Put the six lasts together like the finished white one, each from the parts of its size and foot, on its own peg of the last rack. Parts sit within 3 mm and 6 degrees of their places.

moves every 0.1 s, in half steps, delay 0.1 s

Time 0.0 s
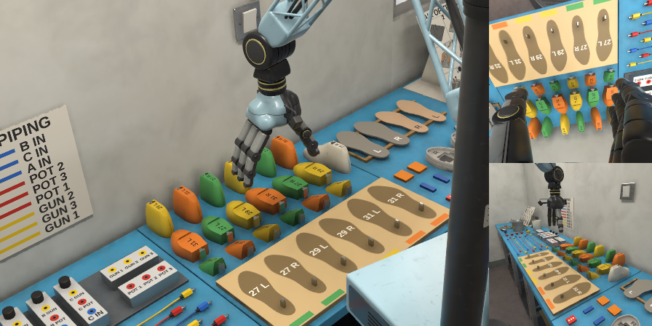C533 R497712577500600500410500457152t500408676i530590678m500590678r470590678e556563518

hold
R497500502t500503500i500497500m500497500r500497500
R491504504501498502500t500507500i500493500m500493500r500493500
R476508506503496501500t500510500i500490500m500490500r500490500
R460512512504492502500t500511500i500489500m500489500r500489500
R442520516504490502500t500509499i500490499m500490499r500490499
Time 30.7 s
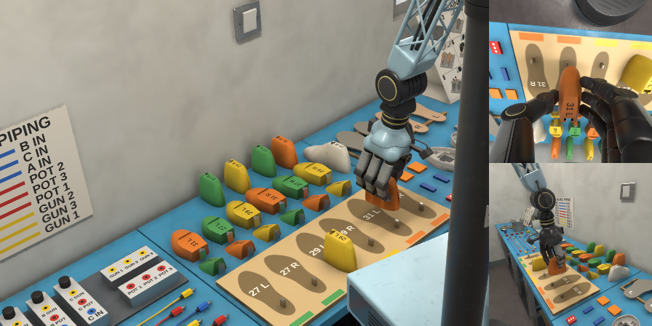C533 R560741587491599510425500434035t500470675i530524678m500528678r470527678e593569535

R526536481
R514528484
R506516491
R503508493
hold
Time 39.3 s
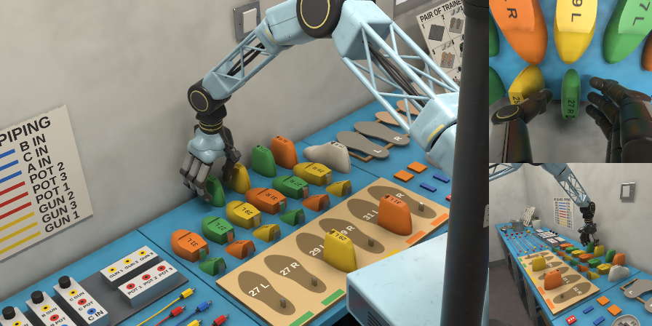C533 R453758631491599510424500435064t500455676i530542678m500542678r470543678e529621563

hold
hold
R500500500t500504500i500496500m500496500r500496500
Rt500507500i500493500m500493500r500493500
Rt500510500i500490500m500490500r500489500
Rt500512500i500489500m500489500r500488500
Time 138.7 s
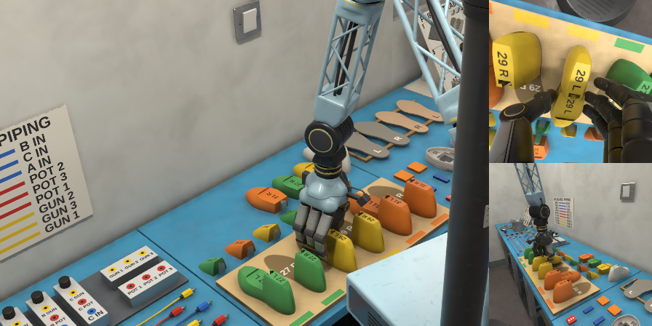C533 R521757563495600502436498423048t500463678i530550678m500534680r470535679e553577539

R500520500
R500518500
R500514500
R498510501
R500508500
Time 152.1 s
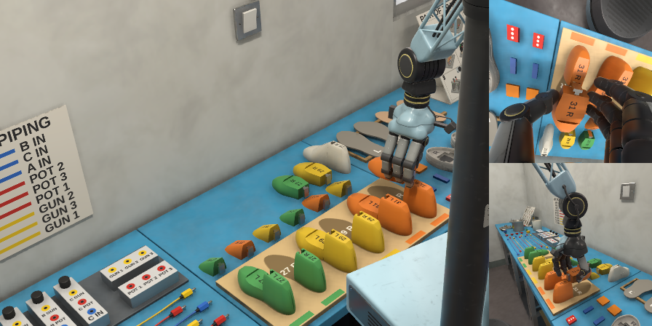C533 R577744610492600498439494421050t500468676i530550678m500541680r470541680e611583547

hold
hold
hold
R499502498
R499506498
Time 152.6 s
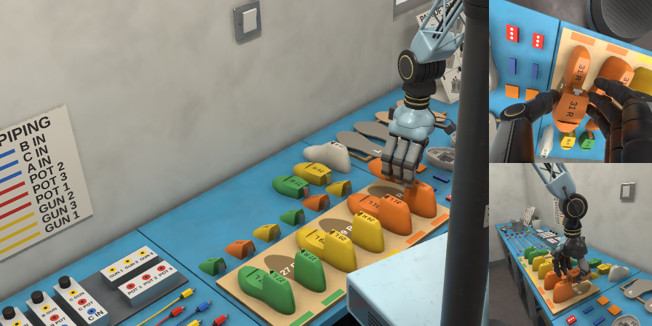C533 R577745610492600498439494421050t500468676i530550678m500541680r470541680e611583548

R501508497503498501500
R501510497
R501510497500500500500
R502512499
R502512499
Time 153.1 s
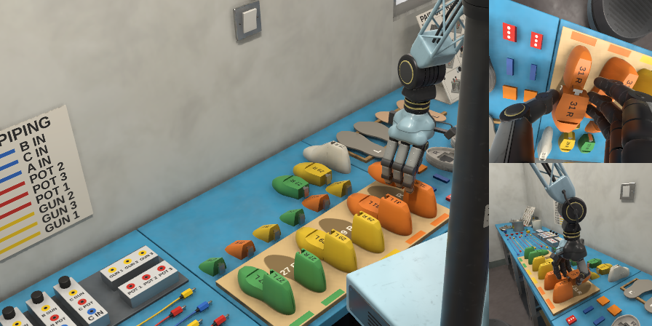C533 R577748609492600498440494420050t500468676i530550678m500541680r470541680e610585549

R501510497
hold
hold
hold
R500508500
R500516500
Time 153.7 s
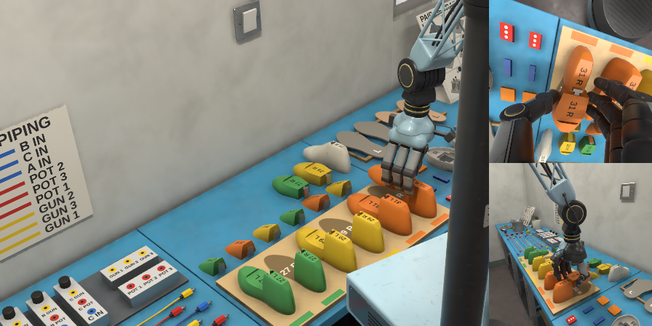C533 R577750609492600498440494420050t500468676i530550678m500541680r470541680e610586550

R500520500
R500518500
R499518498
R499518498
R500518500
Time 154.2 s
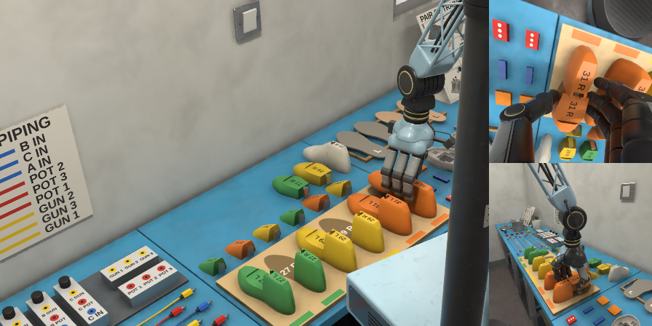C533 R577755609492600498440494420050t500468676i530550678m500541680r470541680e610589553

R502518499
R502518499
R499518498
R499516498
R502512499
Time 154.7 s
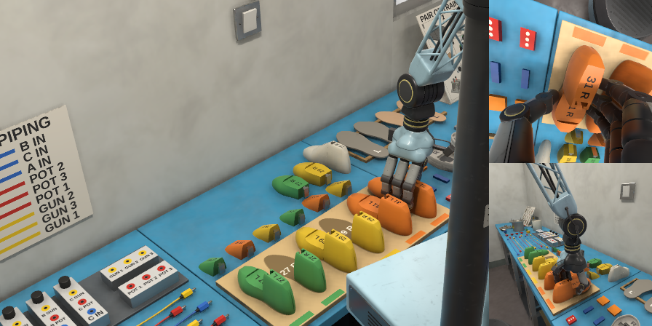C533 R577760609492600498440494420050t500468676i530550678m500541680r470541680e609592556

R502508499
R502506499
hold
R499504498
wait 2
R499502498
R499498498
hold
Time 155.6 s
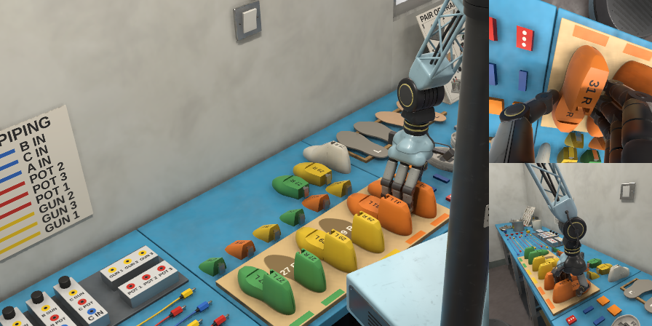C533 R577762609492600498440494420050t500468676i530550678m500541680r470541680e609594557

hold
Rt500488500m500505500r500508500
Rt500484500m500509500r500512500
Rt500484500m500511500r500513500
Rt500488499m500507499r500507499
Rt500499500m500500499r500500499
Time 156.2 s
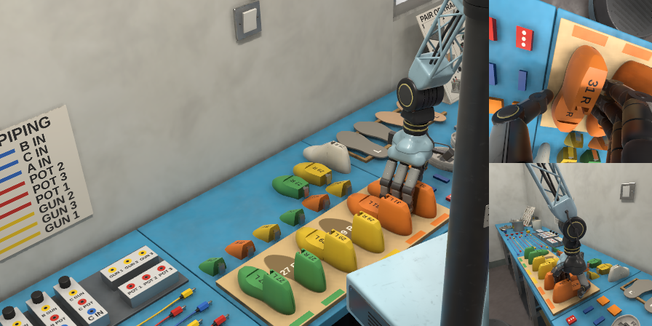C533 R577762609492600498440494420072t500454676i530550678m500549680r470551680e609594557

R500500500t500503500m500496499r500496498
Rt500505501r500496499
Rm500498499
Rm500499499
Rr500501500
Rt500501500r500501500
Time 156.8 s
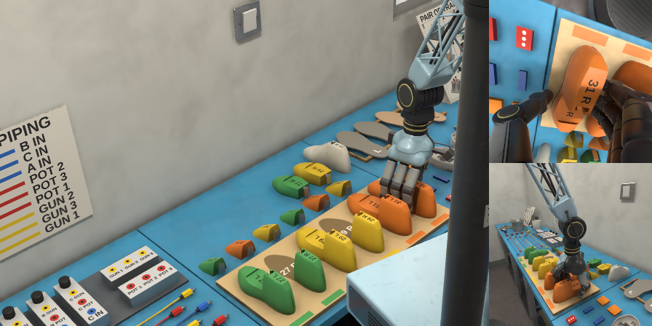C533 R577762609492600498440494420066t500457676i530550678m500546678r470548678e609594557

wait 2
R500494500
R500484500
R500470500
R500456500
R500442500
R498432501
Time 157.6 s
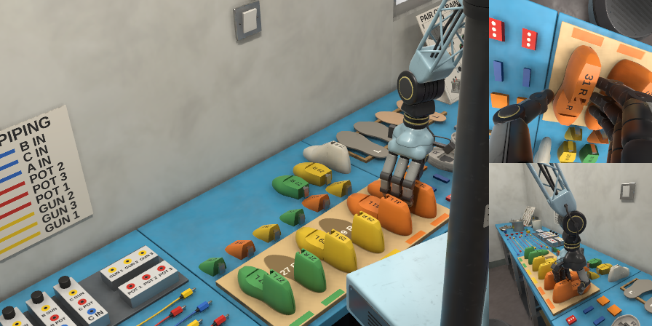C533 R577756609492600499440494420066t500457676i530550678m500546678r470549678e610590554

R473436510
R445450519
R418476525499500498500
R406498525
R400506529499502498500
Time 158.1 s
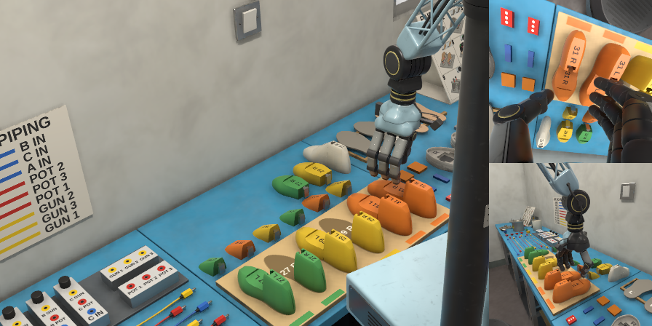C533 R567742612492600499440494420066t500457676i530550678m500546678r470549678e605583549

R402504533
R402502533501502497500
R404504532e428522525
R401506528
R402506525
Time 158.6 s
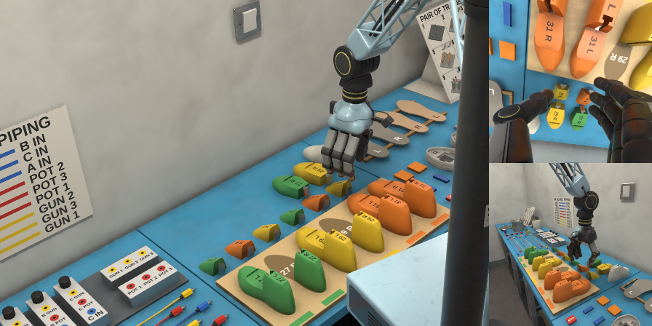C533 R541743621494600498438495421066t500457676i530550678m500546678r470549678e587589557

R403508527501502497500
R404512529
R418528525
R441540519502502499500
R464544511
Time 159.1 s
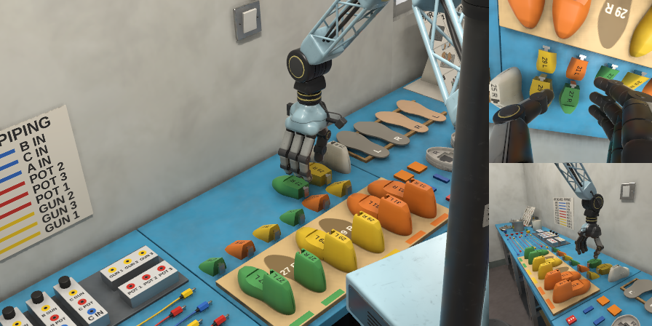C533 R516747628496600498438496422066t500457676i530550678m500546678r470549678e570599563

R478540507502502499500
R489530502
R494520499
R497510499500500500500
hold
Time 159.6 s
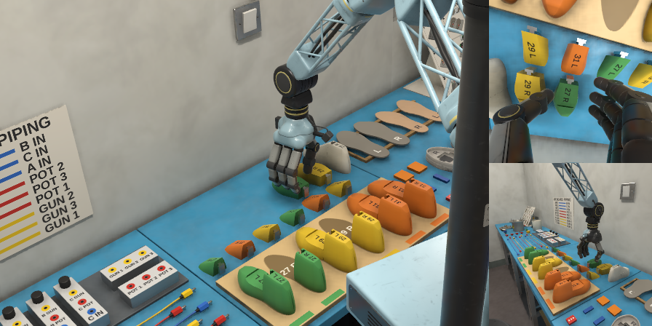C533 R510757630497600498436497423066t500457676i530550678m500546678r470549678e564606567

hold
hold
R503502501
R503508501
R504514502
R502518503
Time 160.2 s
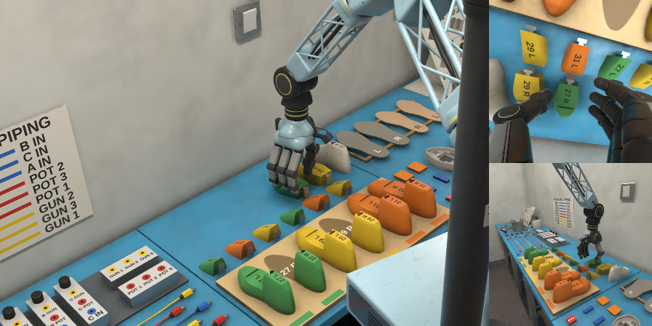C533 R510758630497600498436497423066t500457676i530550678m500546678r470549678e564607568

R501522502500498500500
R500522500
R500522500502498499500
R500520500
R499516498500498500500
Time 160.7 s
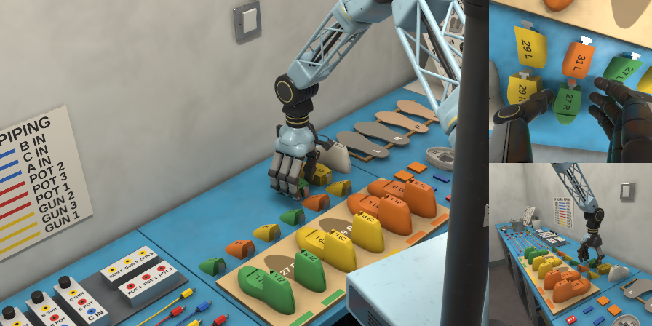C533 R510763630498600498437497422066t500457676i530550678m500546678r470549678e563611570

R500510500
hold
hold
hold
Rt500510500m500491501r500489500
Rr500490500
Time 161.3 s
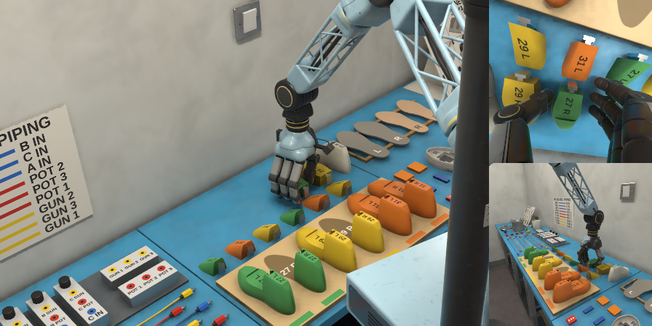C533 R510766630498600498438497422066t500457676i530550678m500546678r470549678e562612571

Rt500510500m500491501r500490500
Rt500510499m500490500r500491500
Rm500490500r500491500
Rt500507499m500489499r500491500
Rt500507498r500490499
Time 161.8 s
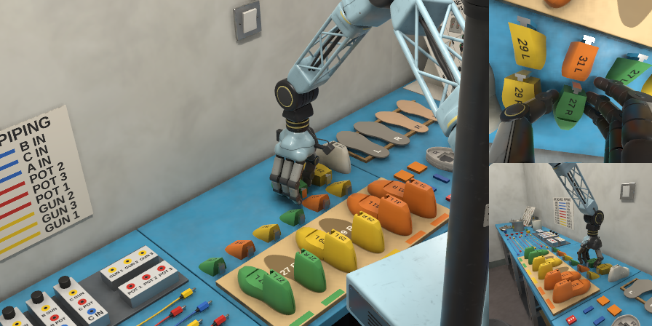C533 R510766630498600498438497422046t500467676i530550678m500536680r470536679e562612571

Rt500508498r500490499
Rt500509497
Rt500510496
Rt500512496
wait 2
R500494500
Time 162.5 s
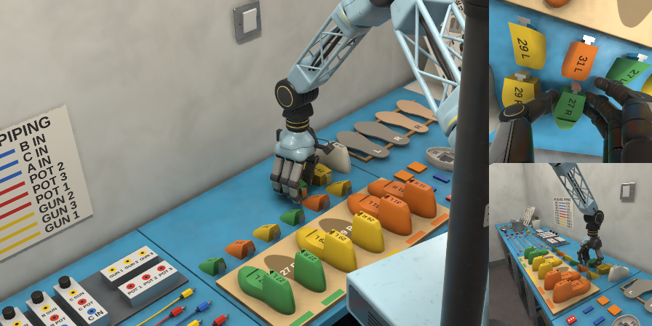C533 R510766630497600498438497422045t500466676i530550678m500535680r470534679e563612571

R500486500
R500480500
R499480498
R501488497
R502494499
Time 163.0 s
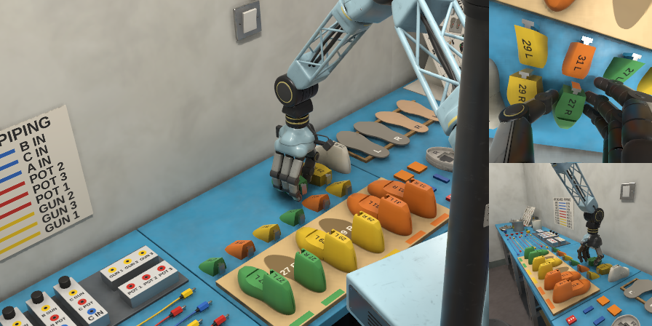C533 R510762630498600498438497422045t500466676i530550678m500535680r470535680e563610570

hold
hold
R500492500
R500484500
R500472500
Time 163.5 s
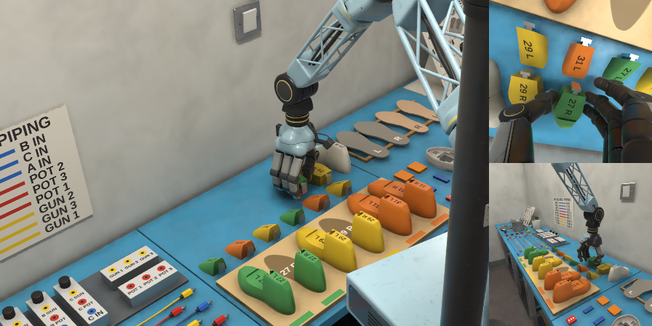C533 R510761630498600498438497422045t500466676i530550678m500535680r470535680e563610569

R499462498
R500450496
R499442487
R493448459501498502500
R487460432
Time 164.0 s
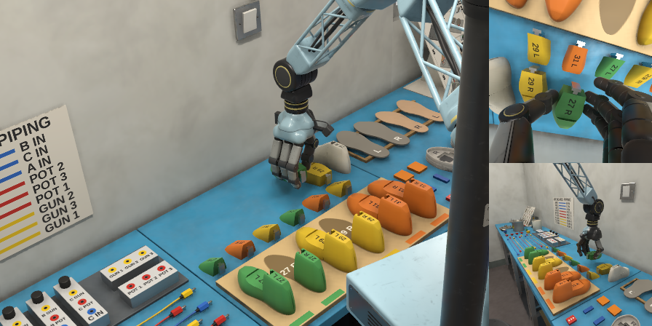C533 R510751629498600498438497422045t500466676i530550678m500535680r470535680e565602565

R485476414498498501500
R486486412
R487492411
R487492411499498503500
R491492408
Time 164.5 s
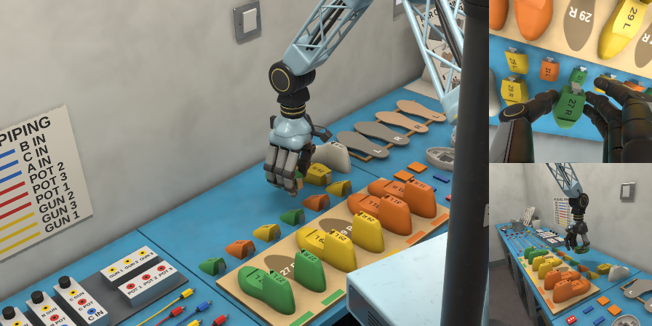C533 R506745608497600498439497421045t500466676i530550678m500535680r470535680e563589555

R492492407
R485492407
R483492408
R483490408498498501500
R484490405499498503500
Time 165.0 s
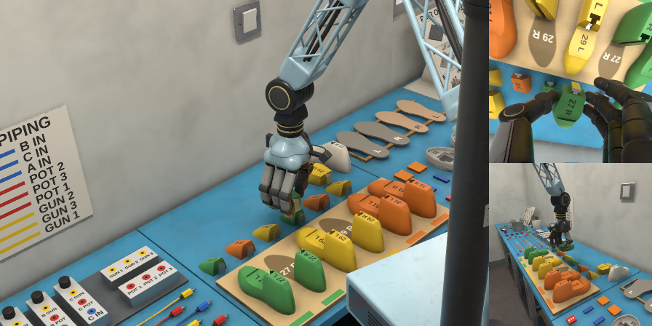C533 R503743583496600499440496420045t500466676i530550678m500535680r470535680e559579544

R491492406
R498498408500498500500
R505500420
R511502433498498501500
R516502447
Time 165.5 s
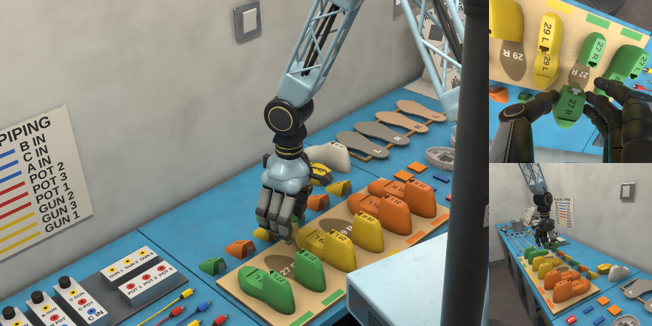C533 R501742559495600499441496419045t500466676i530550678m500535680r470535680e554572532

R514502460
R509502470
R504502481
R502500492
hold
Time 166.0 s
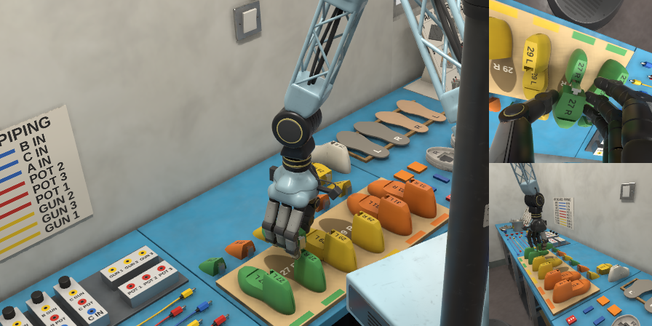C533 R504743549494600498442495419045t500466676i530550678m500535680r470535680e553569528

hold
R501500502501500502500
R500502500
R500504500501500502500
hold
hold
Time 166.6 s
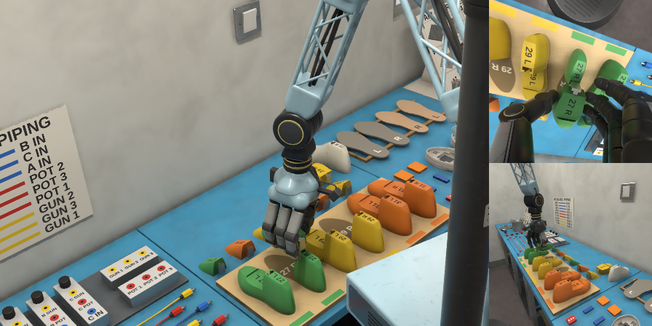C533 R503743548493600499442495419045t500467676i530550678m500535680r470535680e552569528

R500500500
hold
hold
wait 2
R499500498
R499502498
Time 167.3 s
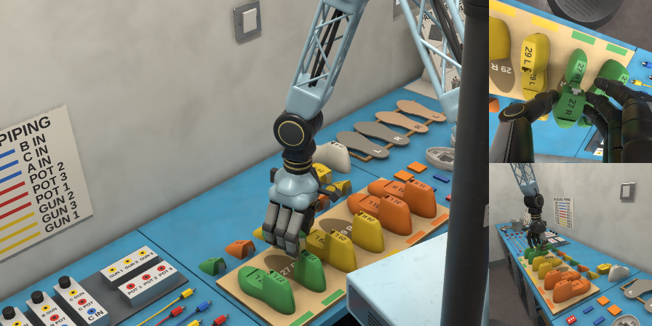C533 R503743549493600499442495419045t500466676i530550678m500535680r470535680e552570528

R500504500
R500504500
R500504500
hold
R498502501
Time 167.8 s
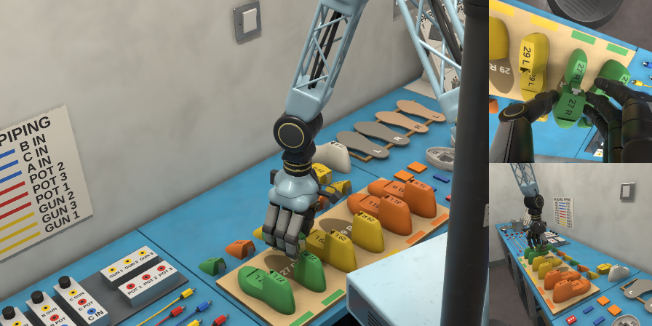C533 R503745548493600499441495419045t500467676i530550678m500535680r470535680e551570529

hold
hold
hold
R502502499501500502500
R502506499504500502500
